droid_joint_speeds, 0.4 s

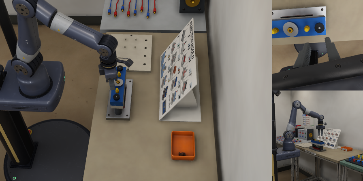R joints 14 21 89 0 70 152, 455 -101 216, 0 -1 -100, 24 -97 0, 35. Torso joints 539. Base. Camera 698 -1220 1523, -8 64 -77, 100 8 -4

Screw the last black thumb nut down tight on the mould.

[-0.05, -0.56, 0.44, 0.01, 0.13, 0.04, 0.24, 0.000, 0.000, 0.000, 0.000]
